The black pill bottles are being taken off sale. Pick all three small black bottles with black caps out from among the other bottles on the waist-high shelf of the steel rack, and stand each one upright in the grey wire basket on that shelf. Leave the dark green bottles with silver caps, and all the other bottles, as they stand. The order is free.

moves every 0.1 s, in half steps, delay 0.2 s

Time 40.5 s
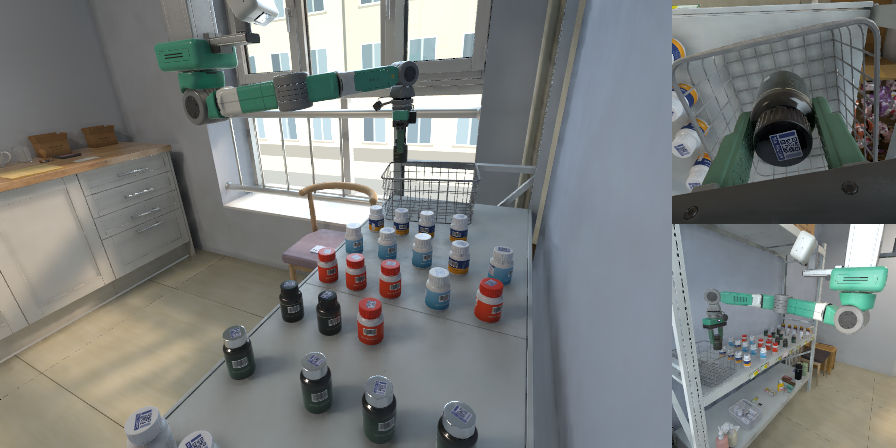C524 R550562536500600500527500596046e469510507

R500578483
R498600488
R500610496e497552497
R500604500e499546502
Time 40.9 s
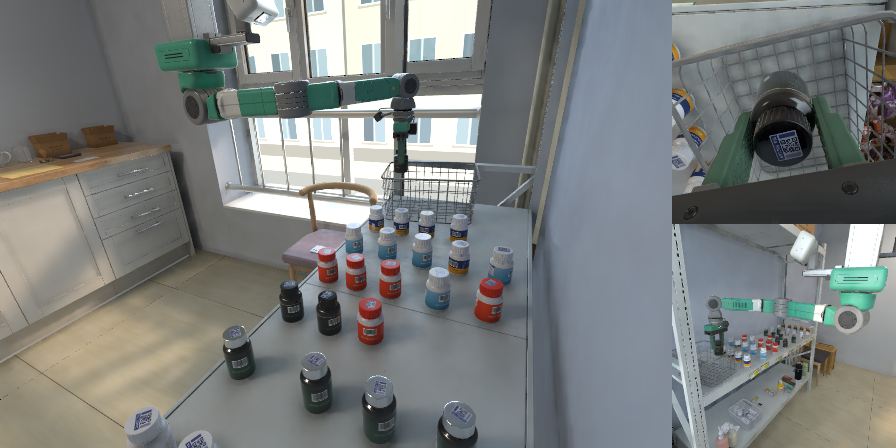C524 R551573533500600500528500596046e468515506

R502592501e501544507
R501582503e501542509
R499566502
R500554500
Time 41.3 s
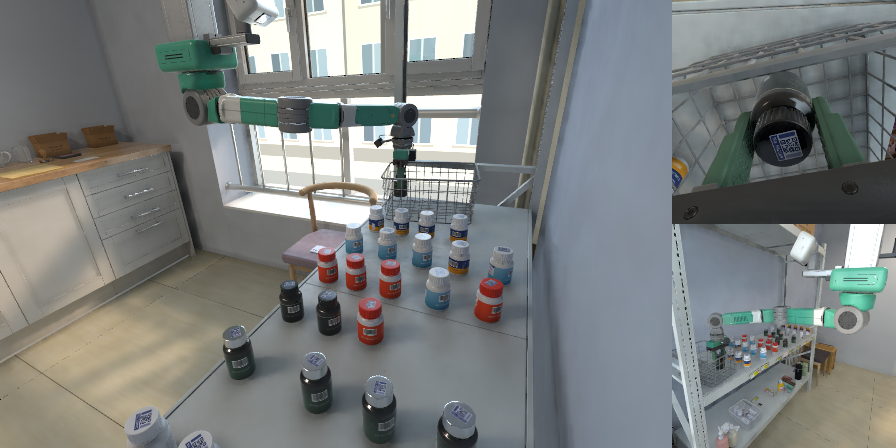C524 R550594533500600500528500596046e468525507

R500536500
R500526500
R500512500
hold
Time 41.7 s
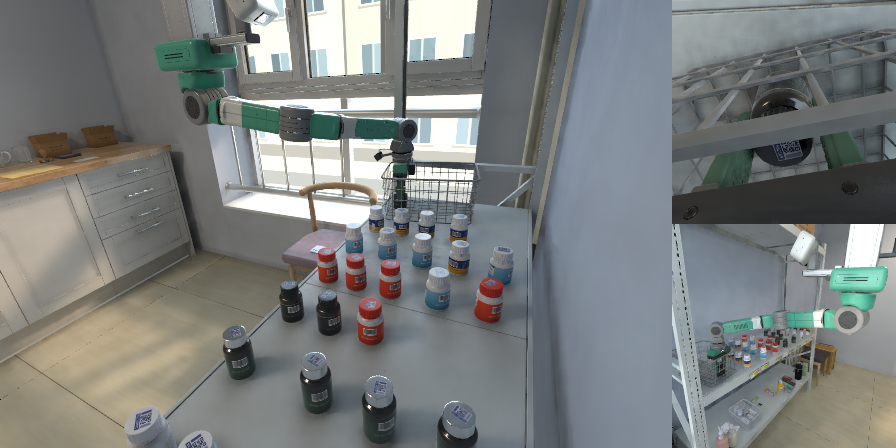C524 R550604533500600500528500596046e468531508

R500504500
hold
hold
R500504500500500500524
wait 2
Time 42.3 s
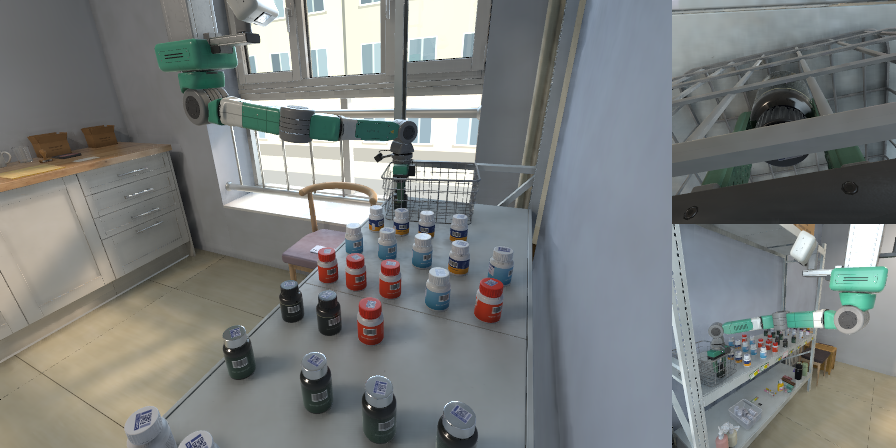C524 R550604533500600500528500596046e468532509

hold
R500486500
R498464499
R499432497
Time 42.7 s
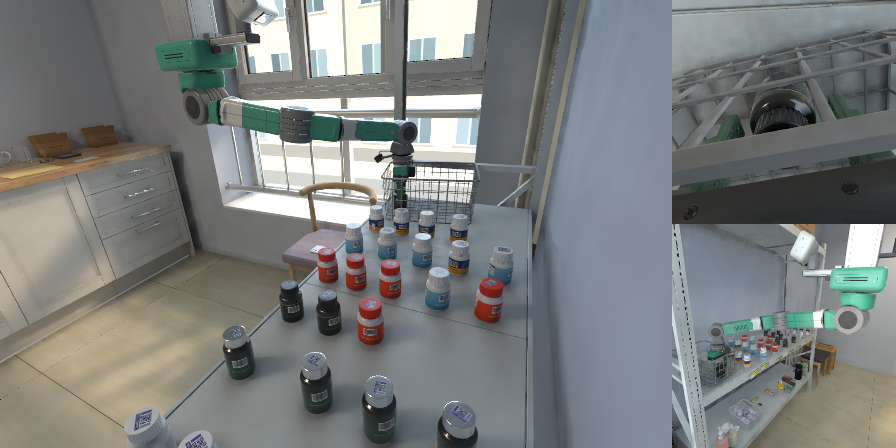C524 R550605533500600500528500596070e468532509

R500404496e501448487
R499386493e496434483
R495382487
R479400466
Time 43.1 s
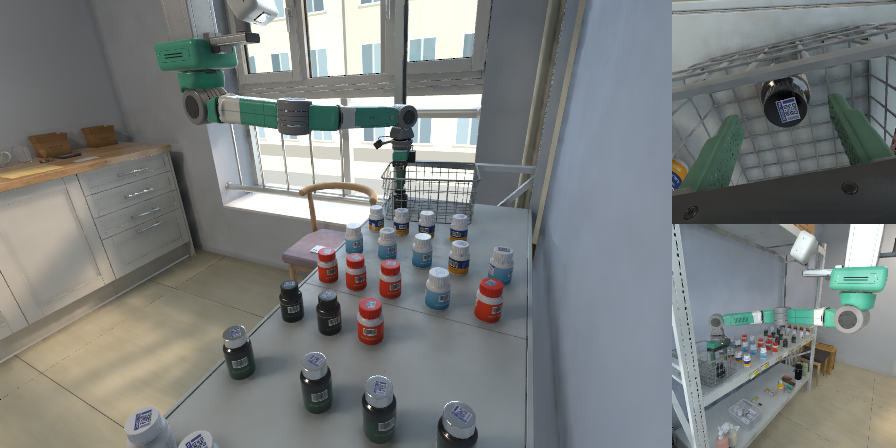C524 R550590533500600500528500596070e468526506

R461430437500500500500
R446466411498500499500e442480420
R440486398499500497500e431490416
R442496394e428492423
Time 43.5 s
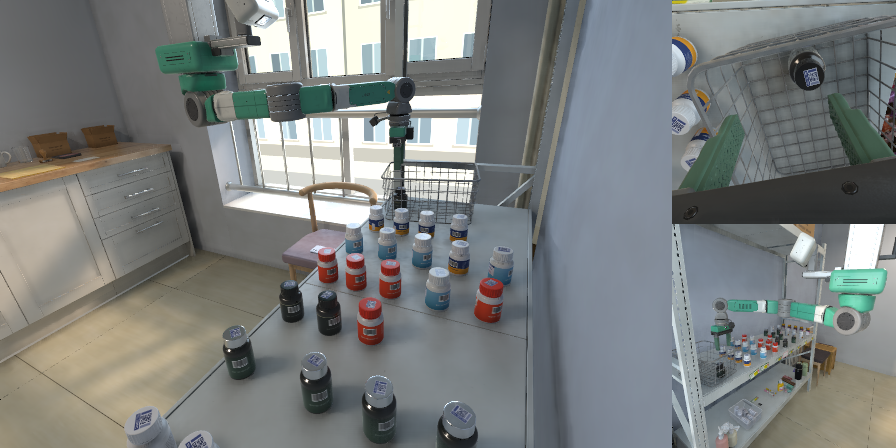C524 R545572524501600500528500596070e464516499

R442504394501500498500
R439500395499502497500
R441496396499500497500e423498440
R440500398499500497500e423498449
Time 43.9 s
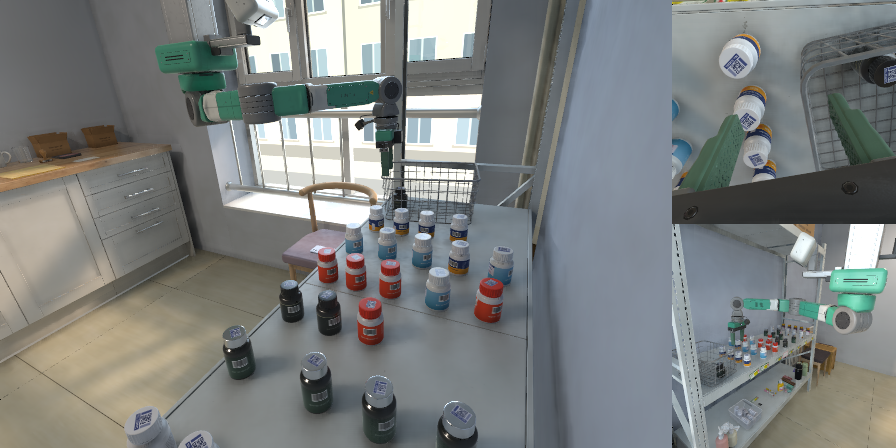C524 R533571503504600499528500596070e449515483

R440502398498500495500e420498452
R436506396e420506457
R436494396498500495500e424500463
R439498395e424504469
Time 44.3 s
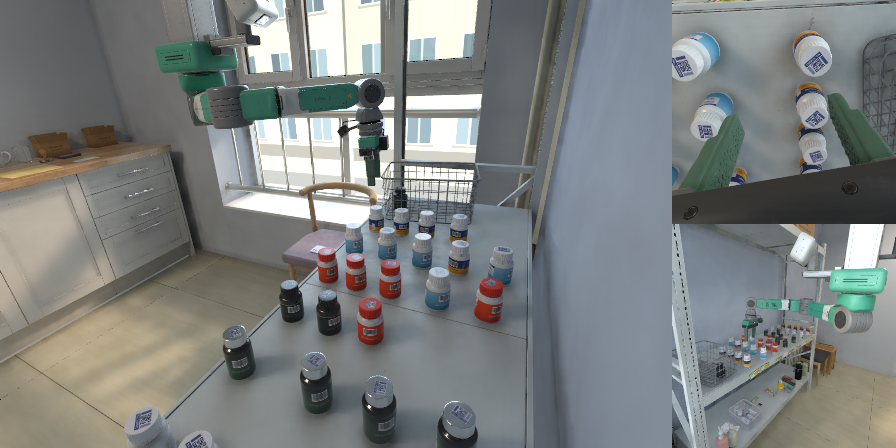C524 R521571482507600498528500596070e433515472

R439502400498500495500e433506475
R441498396e433502479
R443500397498502495500e436506483
R442498399498502495500e443506486
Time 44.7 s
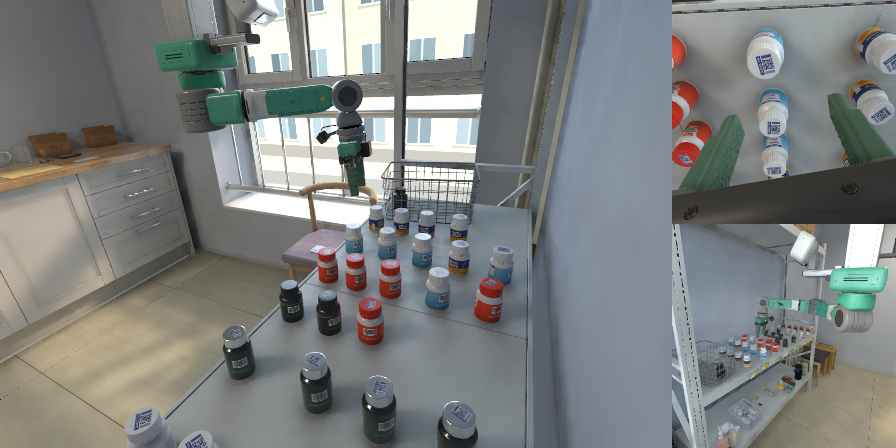C524 R509571461510599497528500596070e418515465

R443500401498500495500e448504490
R444500399498500495500e454502492
R443498395e461504495
R443502395497500497500e467508497
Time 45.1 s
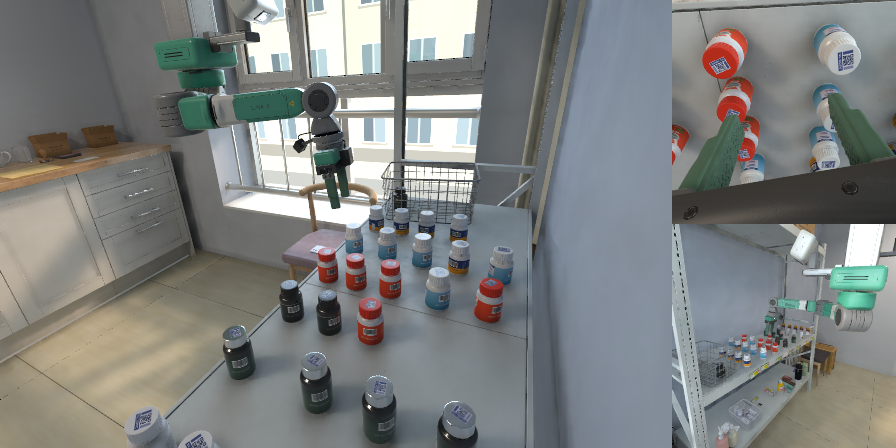C524 R497571440514599496528500596070e406517462

R443514397498500495500e474510496
R441532400e479516498
R442546405497500497500
R446556409497500497500
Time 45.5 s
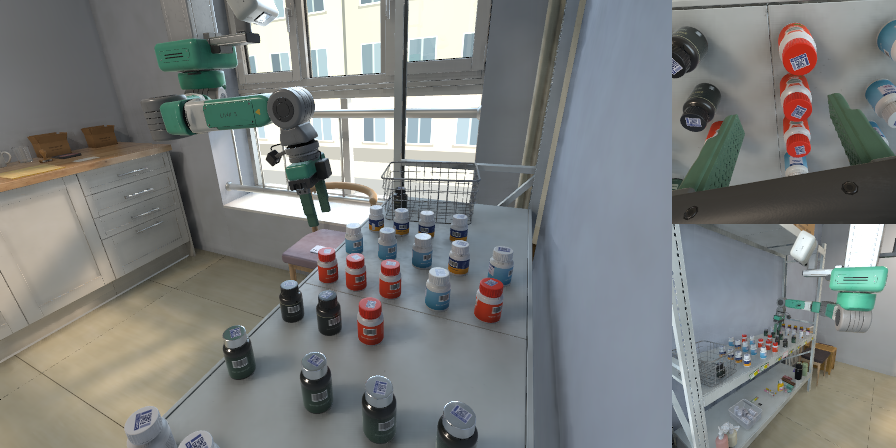C524 R485572419517598496528499596070e399518461

R449560412
R456552422499502497500
R468540440
R479524461
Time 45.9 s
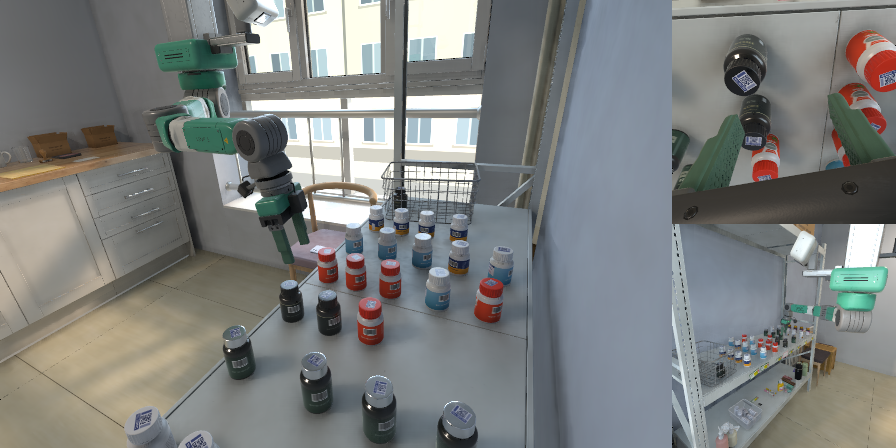C524 R474583401519598495528499596070e398524461

R494510483
R500502496
R500500500498500499500
R500500500
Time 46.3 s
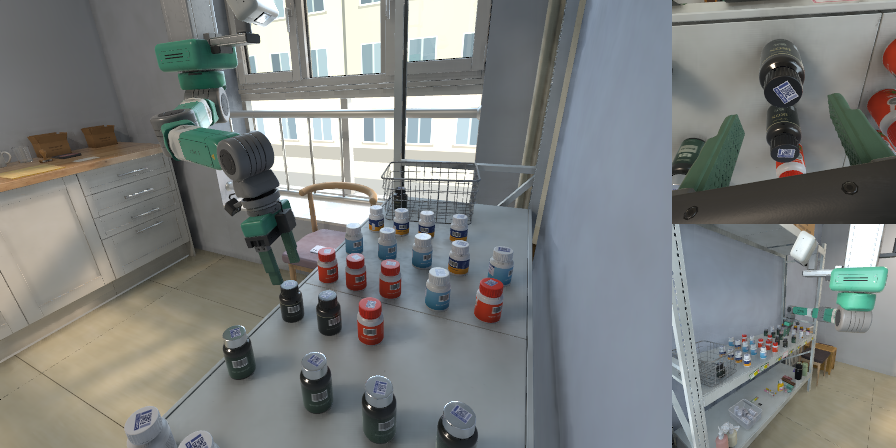C524 R471588394520598495529499596070e402527462

hold
hold
hold
R502516501
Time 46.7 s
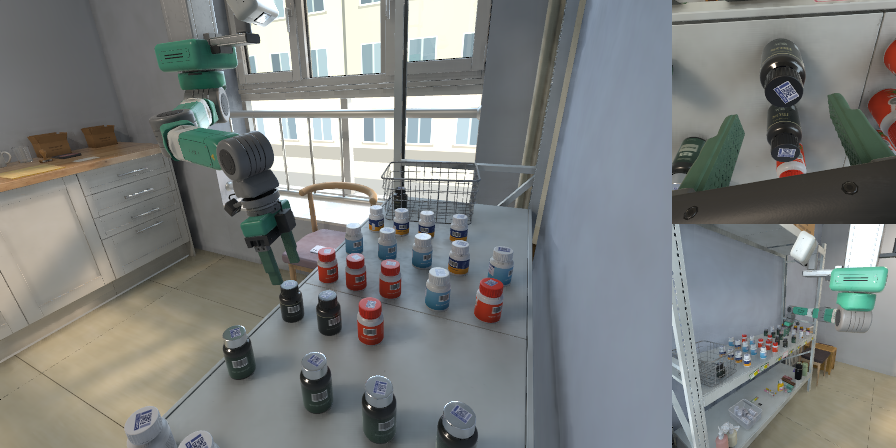C524 R471588394520598494529500596070e401527462

R504530502e509506499
R506540502
R502538501
R500534500
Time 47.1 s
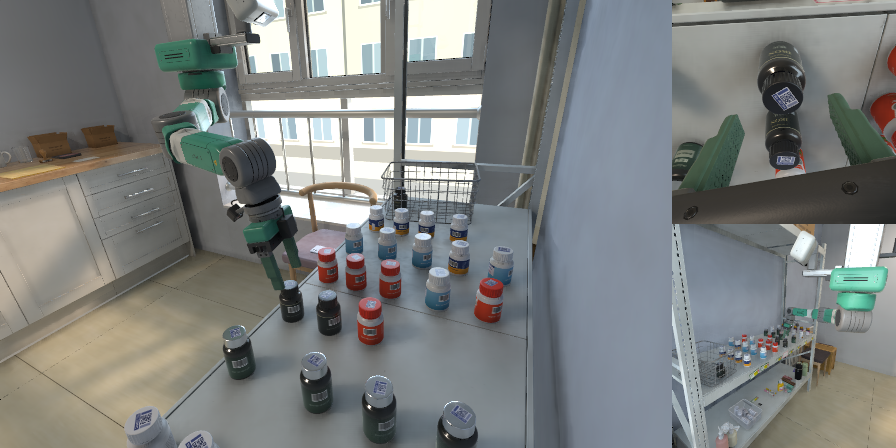C524 R471591394520598494529500596070e402528462

R500524500
R501512498
hold
hold
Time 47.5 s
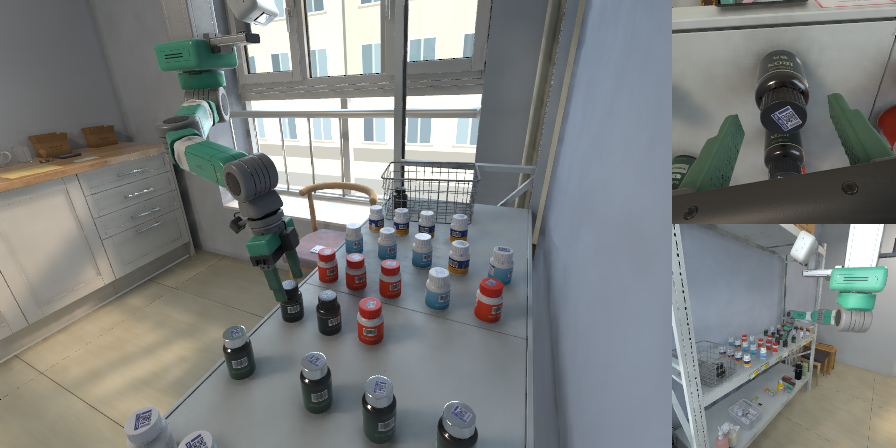C524 R471597394520598494529500596070e403531463

hold
R500500500500498500460
R500500500500498500460
R500500500500500500460
hold
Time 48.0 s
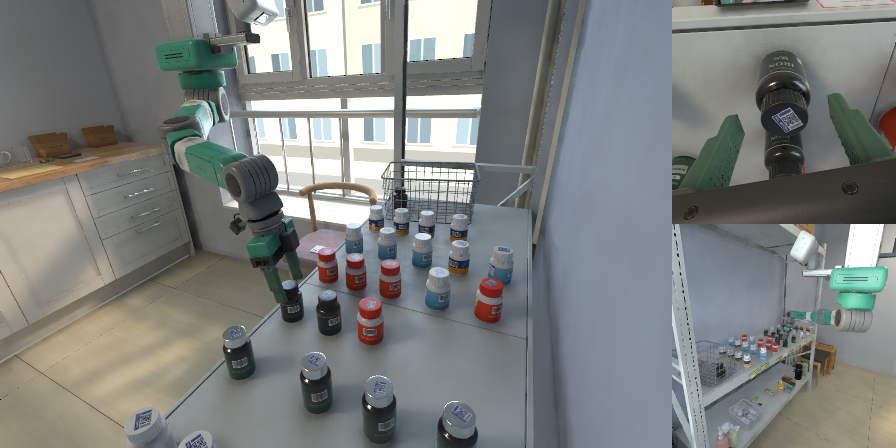C524 R471598394520598494528500596070e404531463

hold
R500500500500500500460
R500500500500500500477
hold
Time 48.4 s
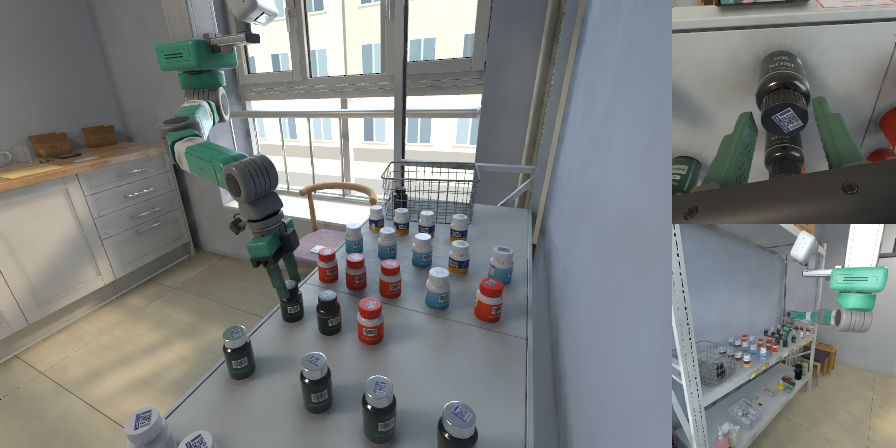C524 R471598394520598494528500596036e404531463

R500492500
R500478500
R500456500
R500432500
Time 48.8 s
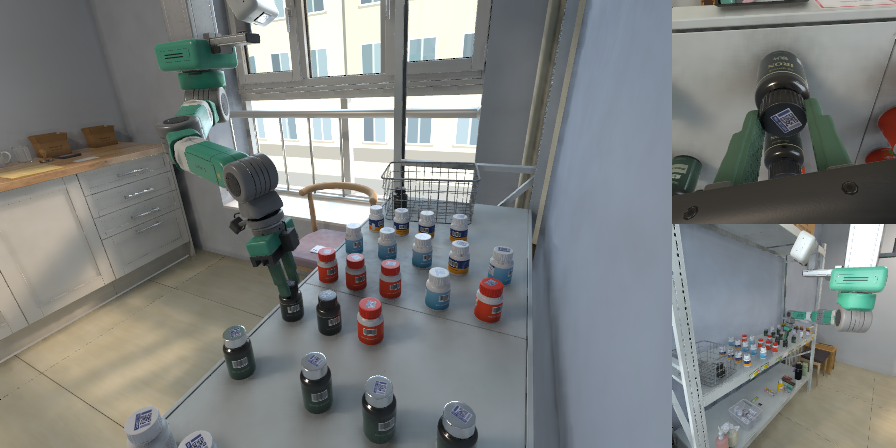C524 R471597394520598494528500596034e403531463

R498410499
R498396499e493444495
R501388503e497438497
R509384510e503438499
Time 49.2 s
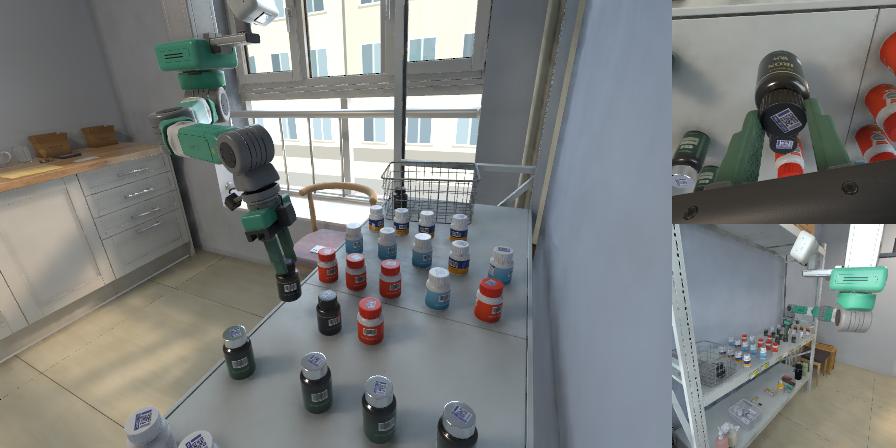C524 R471582394520598494528500596034e401526462

R521398528e497450503
R539418553e495458502
R545450564
R544472561
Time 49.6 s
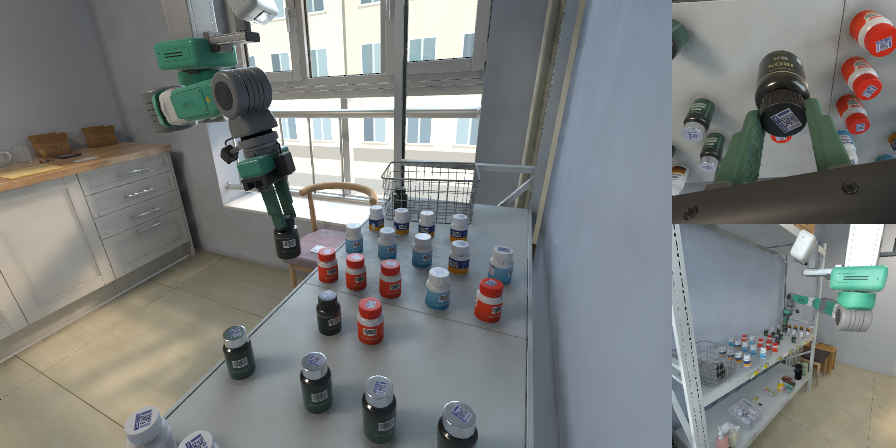C524 R474560397520598494528501596034e401514461

R531492541
R515498521500500500500
hold
hold
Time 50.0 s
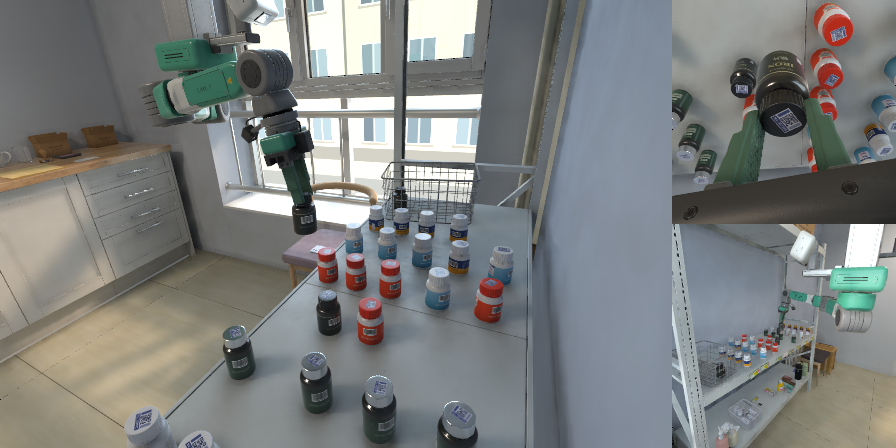C524 R481555408520598494528500596034e400510461

hold
R515500517
R532500539
R552500569e513494501
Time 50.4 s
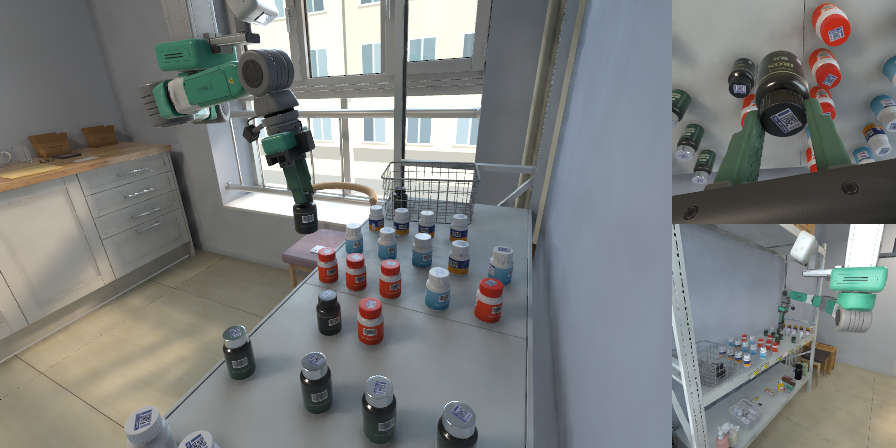C524 R481555408520598494529500596034e400510461

R561498588e519492501
R568498599e520492504
R568498599e531498504
R570500600e538494507
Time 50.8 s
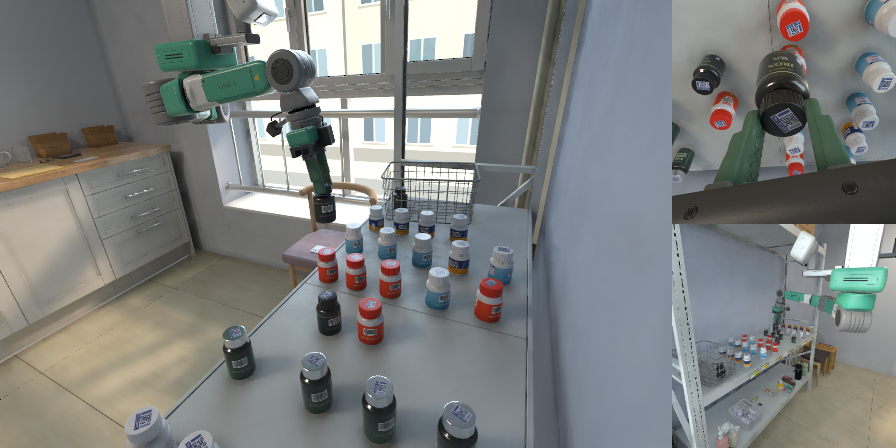C524 R492555423520598493529501596034e402510462

R570502600e544494509
R570500600e549496511
R570500598e555500514
R572498598e560496518
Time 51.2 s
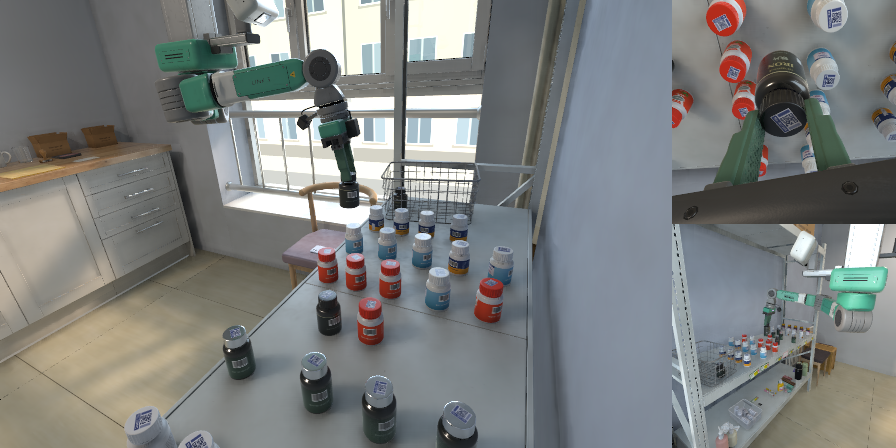C524 R506555443519598493529501596034e409509463

R570500600e563494521
R567500601e567494525
R568498599e568494530
R570496598e570494535
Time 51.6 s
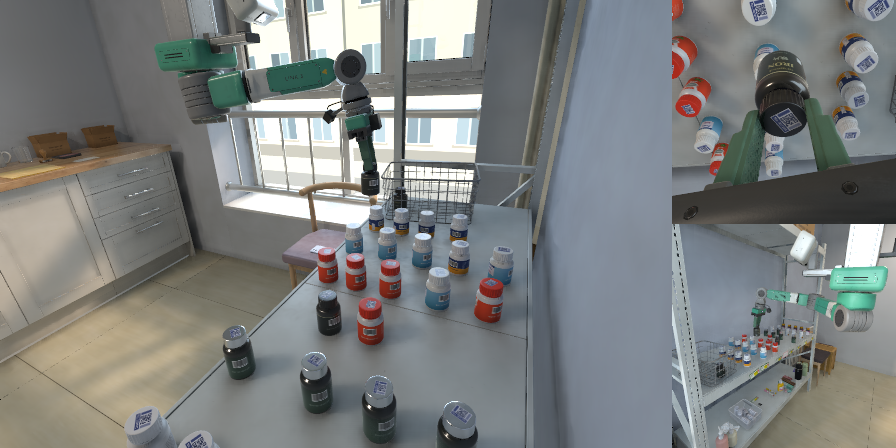C524 R520555463519598493529501596034e421508467

R574498599e576496542
R573500603e580498548
R571502602501498498500e577500551
R570500600e574500556
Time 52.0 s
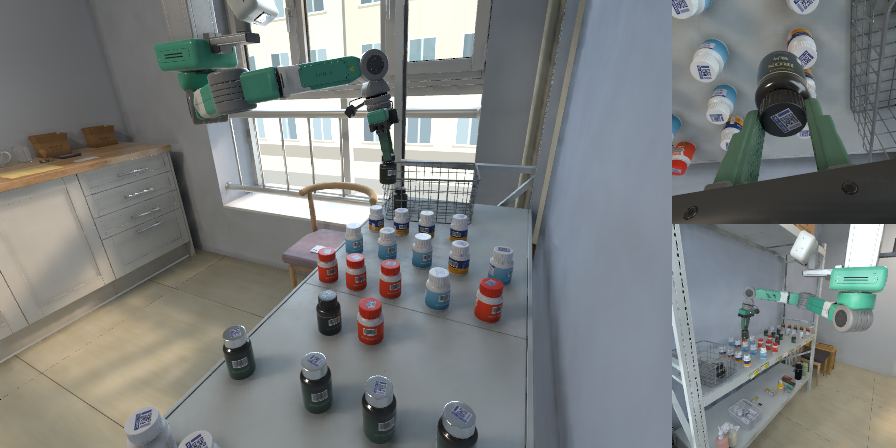C524 R535555483519598494529501596034e436507474

R572500598e577498566
R572500598e576496574
R569500595e572498579
R567498596e569502584
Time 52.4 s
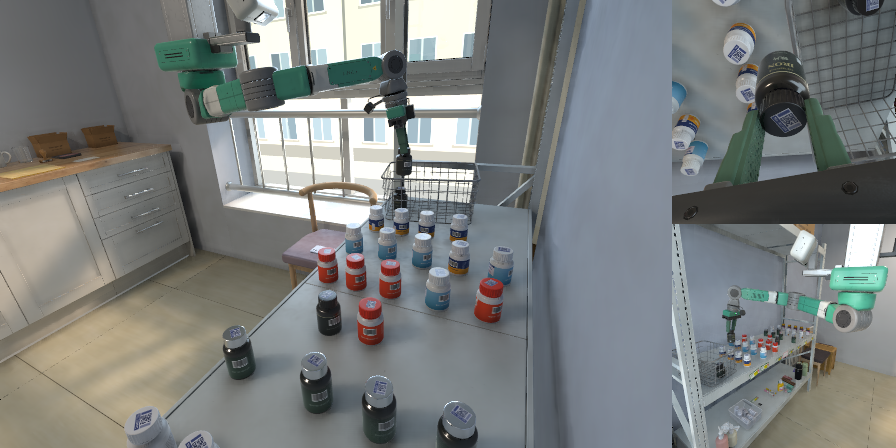C524 R549555504520598494528500596034e451507486

R564496591e561502588
R554498578e551500581
R541500558e539498568
R522500531
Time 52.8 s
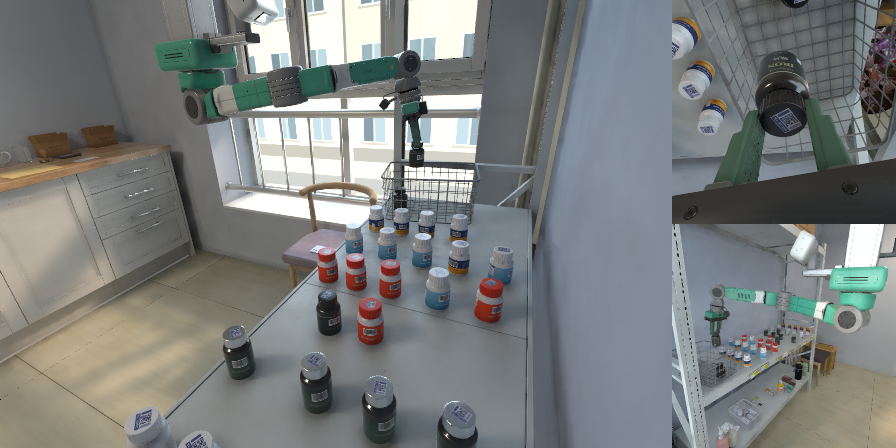C524 R562555523520598494528500596034e466507503

hold
hold
hold
hold
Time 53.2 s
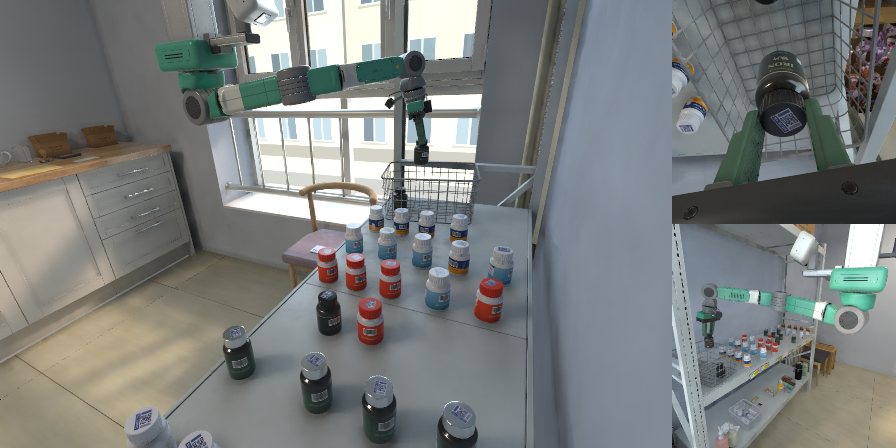C524 R566555529520598494528500596034e471506512

R500522500
R499546502502502501500
R499578502
R499596502
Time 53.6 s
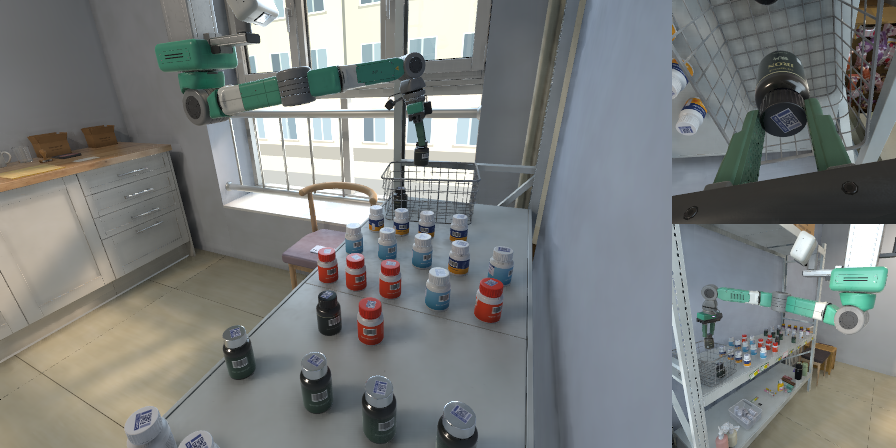C524 R566558529520598494528500596034e470507512

R499606502
R500602500e500546500
R500588500
R499576502
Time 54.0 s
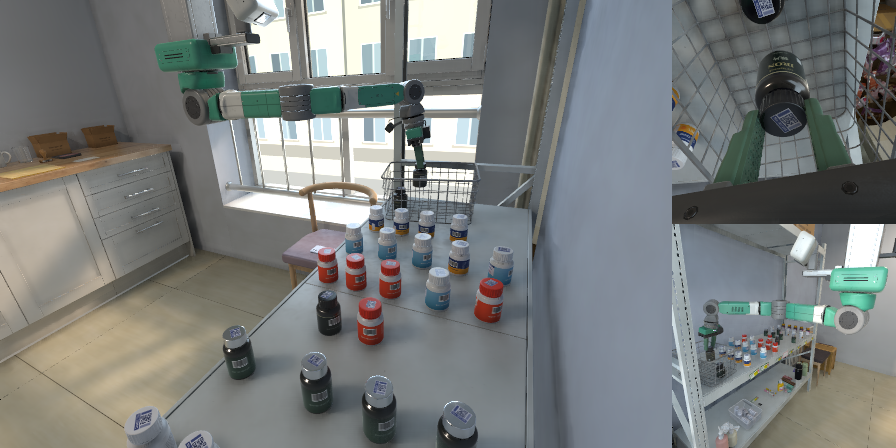C524 R566577529520598495529499596034e471517510

R497566501
R500548500
R503534499
R500524500
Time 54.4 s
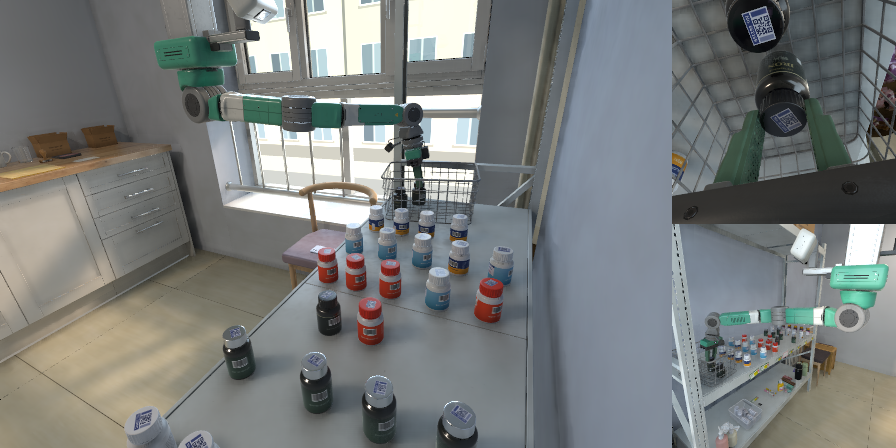C524 R566592529520598495528499596034e471525511

R499512502
hold
hold
R500500500500500500536
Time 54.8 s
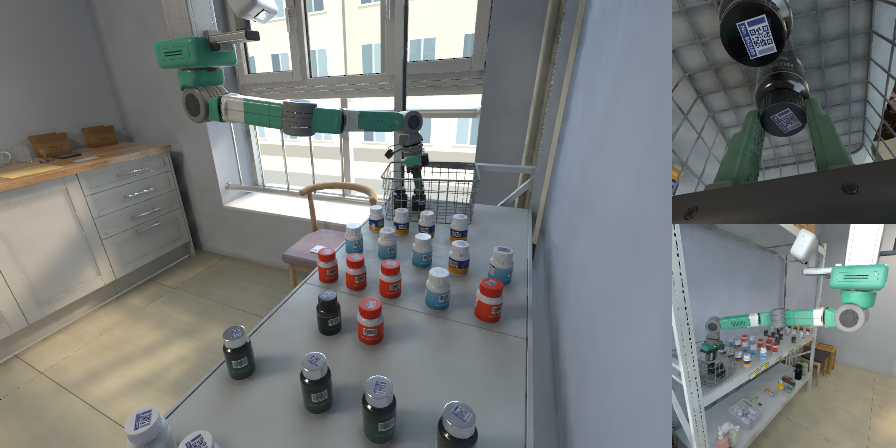C524 R566596529520598495528499596034e471528512

hold
hold
hold
R500496500
R500478500
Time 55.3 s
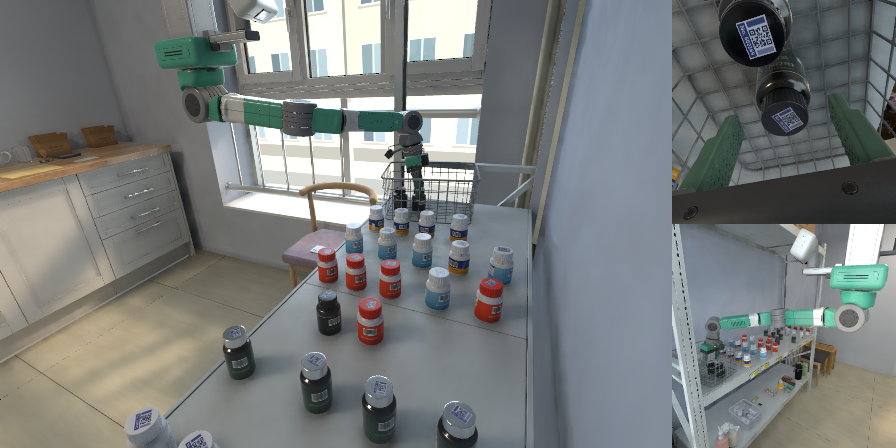C524 R566596529520598495529499596070e471528512

R501452498
R500420496
R496398490
R484398470
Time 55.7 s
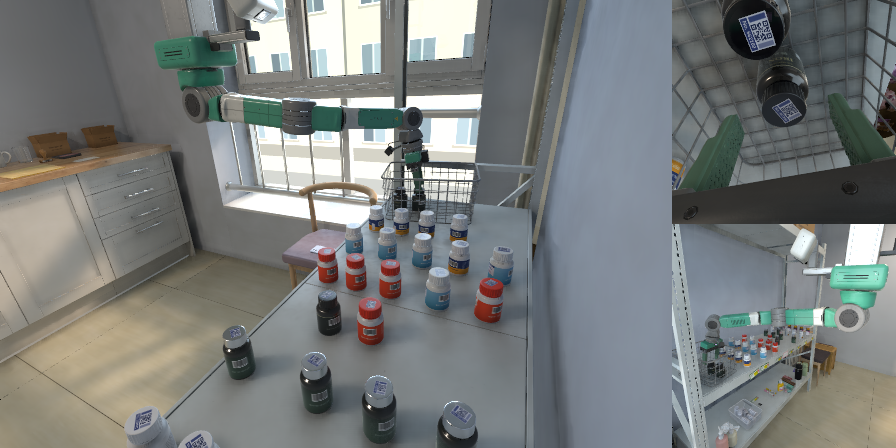C524 R566592529520598495528499596070e470526511

R473416444499500502500e475452451
R459450416e459464436
R453480403
R445498398
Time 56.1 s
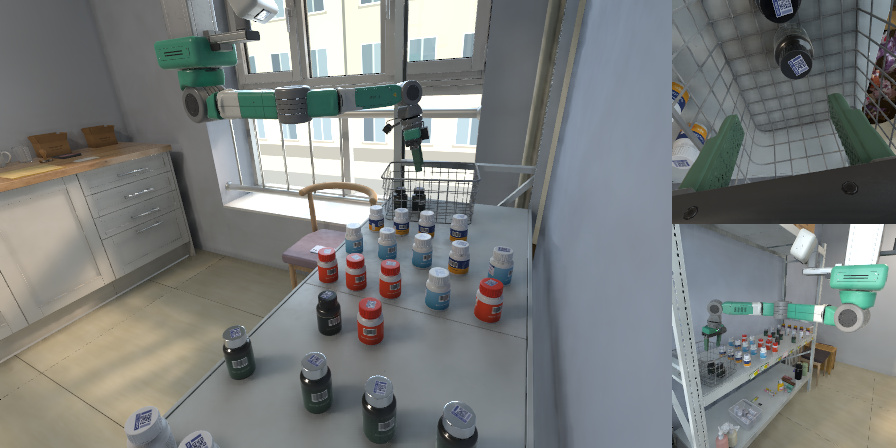C524 R563573523520598494528500596070e467517505

R445500398
R447502396e442502435
R447504396
R446502398
